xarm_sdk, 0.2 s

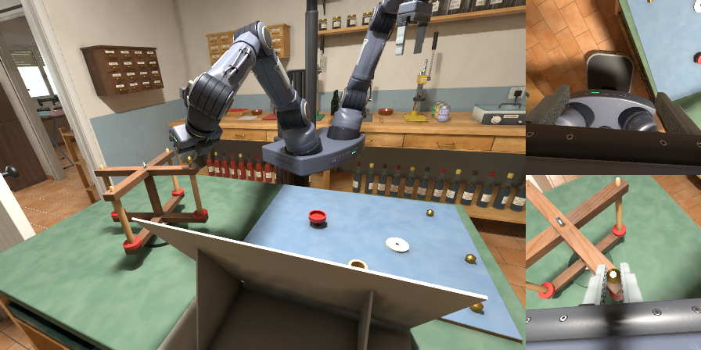R 155 -681 252, -70 -8 -71, -11 99 0, 17. L 378 -8 469, 0 0 -100, 0 -100 0, 110. Base. Camera 766 -880 459, -74 53 -42, 61 79 -7
right.set_servo_cartesian([155.0, -680.7, 251.9, 179.9, -45.1, -173.4])
right.set_gripper_position(131)
left.set_servo_cartesian([377.7, -8.4, 468.9, -179.9, 0.1, 0.0])
left.set_gripper_position(850)
base.move(0.0, 0.0, 0.0)

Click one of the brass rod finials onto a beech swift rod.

right.set_servo_cartesian([154.6, -680.5, 246.9, 179.8, -45.1, -173.4])
right.set_gripper_position(3)
left.set_servo_cartesian([377.9, -8.6, 468.8, -180.0, 0.1, 0.0])
